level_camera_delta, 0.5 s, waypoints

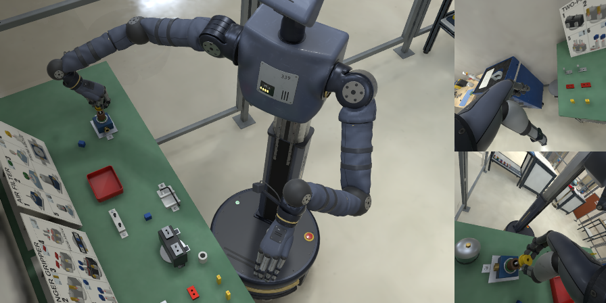R -449 1513 1344, -1 100 0, 100 1 3, 17, tips 15 29 124, 24 62 125, 5 61 125, -10 42 56, -22 42 51. L 141 1353 652, 0 100 0, 48 0 88, 96, tips 15 12 123, 21 -106 124, 4 -106 125, -13 -107 122, -28 -104 102. Base. Camera 1658, 2 80 60, 100 -2 0

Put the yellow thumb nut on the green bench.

R531504446499613499485t503530488i498487495m500485493r500500501l501499501 L501500500 B500500500
